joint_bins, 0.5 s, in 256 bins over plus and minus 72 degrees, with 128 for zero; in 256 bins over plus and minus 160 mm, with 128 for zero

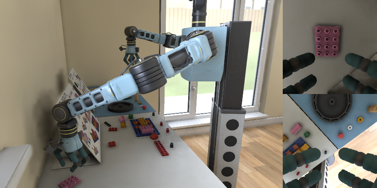R joints 84 75 -71 112 -87 103 -33, 421 -339 317, 0 0 -100, -34 -94 0, 22, tips 19 -19 109, 19 19 109, -19 20 109, -19 -20 109. L joints 69 50 -94 59 -92 66 -21, 535 409 52, 0 0 -100, 86 -51 0, 38, tips 19 27 112, 19 -27 112, -19 -27 111, -19 27 111. Torso joints 712. Base. Camera 211 1041 511, 10 -96 -27, -99 -10 -1

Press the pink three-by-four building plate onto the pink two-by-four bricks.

128 128 128 128 128 128 128 50 128 128 128 128 128 128 128 128 128 128 128 128 121 120 129 110 132 123 116 88 128 128 128 128 128 128 128 128 128 128 128 128 128 128 128 128
